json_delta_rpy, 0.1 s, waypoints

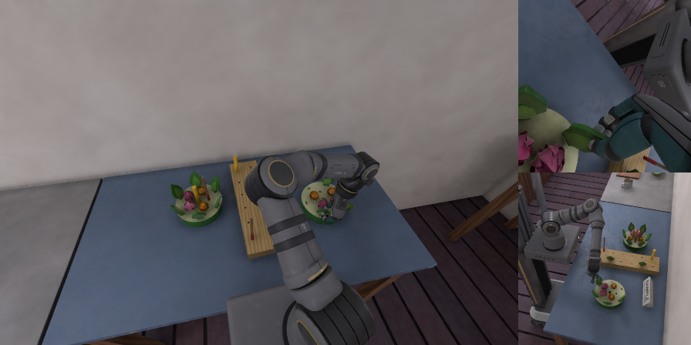R 367 -175 100, 48 18 -86, -84 37 -39, 8, tips 12 26 105, 18 47 105, 4 46 105. Base. Camera 17 140 745, 66 -15 -74, -23 -97 0

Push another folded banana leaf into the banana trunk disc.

{"arm": {"position": {"x": -2.3, "y": 5.5, "z": 24.0}, "rotation": {"roll": 0.0, "pitch": 0.3, "yaw": -0.5}, "grip": 0.25, "thumb": {"thumb_x": 0.0, "thumb_y": -6.0, "thumb_z": 0.0}, "index": {"index_x": 0.0, "index_y": 8.6, "index_z": 0.0}, "middle": {"middle_x": 0.0, "middle_y": 9.1, "middle_z": 0.0}}, "base": {"forward": 0.8, "left": 0.0, "turn_left": 0.0}}
